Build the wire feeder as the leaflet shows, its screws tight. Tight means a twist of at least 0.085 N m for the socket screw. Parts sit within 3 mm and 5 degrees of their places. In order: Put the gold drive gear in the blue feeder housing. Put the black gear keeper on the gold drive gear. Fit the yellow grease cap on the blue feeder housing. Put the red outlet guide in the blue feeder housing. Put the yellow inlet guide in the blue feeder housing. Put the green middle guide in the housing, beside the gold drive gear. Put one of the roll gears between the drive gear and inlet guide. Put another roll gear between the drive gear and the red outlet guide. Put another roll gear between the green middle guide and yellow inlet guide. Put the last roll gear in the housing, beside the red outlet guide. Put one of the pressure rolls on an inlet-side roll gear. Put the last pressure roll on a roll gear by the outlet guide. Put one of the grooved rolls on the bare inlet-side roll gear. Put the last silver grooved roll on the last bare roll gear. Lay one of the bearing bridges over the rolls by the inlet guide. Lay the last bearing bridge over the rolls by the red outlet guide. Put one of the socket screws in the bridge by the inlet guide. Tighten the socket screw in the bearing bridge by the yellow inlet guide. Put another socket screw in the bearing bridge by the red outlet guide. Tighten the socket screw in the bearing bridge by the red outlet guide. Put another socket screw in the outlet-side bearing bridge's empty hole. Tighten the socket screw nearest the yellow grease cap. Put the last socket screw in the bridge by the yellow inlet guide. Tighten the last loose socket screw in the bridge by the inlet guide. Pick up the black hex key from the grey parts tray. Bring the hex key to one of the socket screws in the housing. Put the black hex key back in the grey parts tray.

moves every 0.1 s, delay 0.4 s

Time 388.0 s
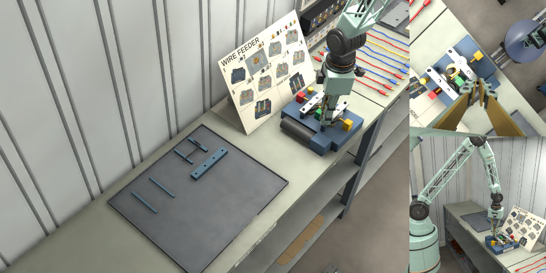C549 R597803528499600500488500401008e621609492

hold
hold
hold
hold
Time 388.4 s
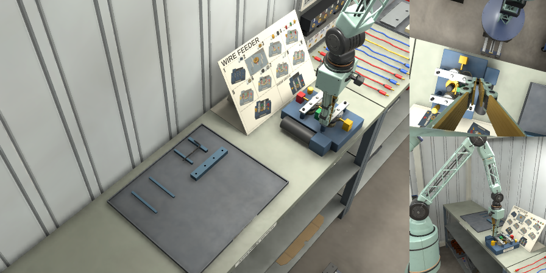C549 R597803528500600499435499424007e621609492

hold
hold
R500500500500483500500
R500500500500466500500
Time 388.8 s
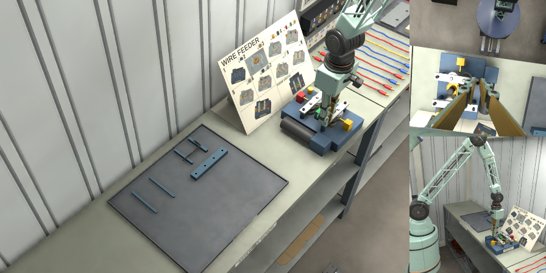C549 R597804528500600500431500427015e621609492

R500500500500460500500
R500500500500460500500
R500500500500460500500
R500500500500461500500
R500500500500461500500
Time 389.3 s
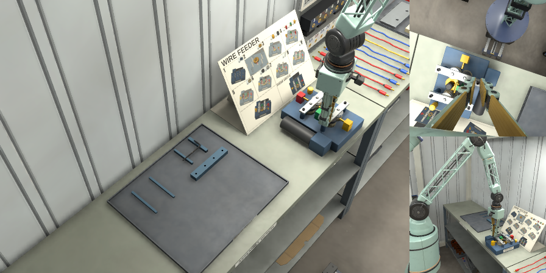C549 R597803528500600500446500416015e621609492

R500500500500461500500
R500500500500460500500
R500500500500460500500
R500500500500461500500
